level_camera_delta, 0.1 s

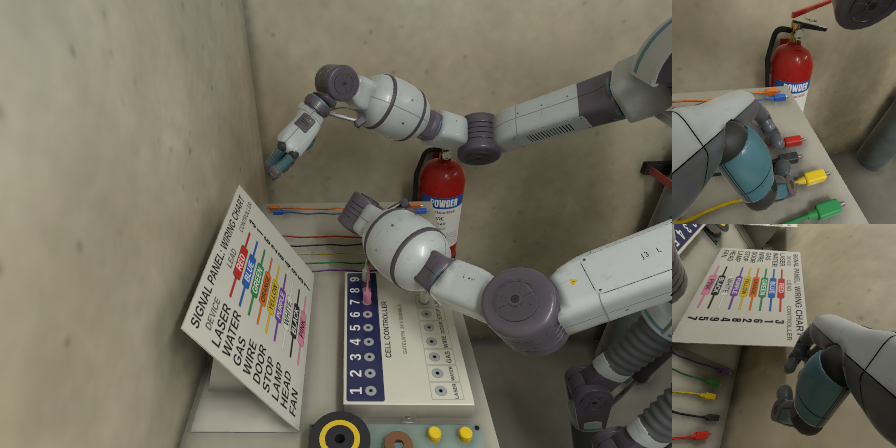R -155 517 980, -54 83 12, -37 -10 -93, 9, tips 24 37 133, 26 79 136, 9 54 92. L 189 753 1008, 58 81 -3, -4 0 -100, 8, tips 24 -38 133, 26 -78 135, 9 -54 92. Base. Camera 761, -2 56 83, 100 3 0

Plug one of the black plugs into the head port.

R500500500500500500499t500500500i500500500m500500500 L512503499500500498499t500500500i500500500m500500500 B500500500
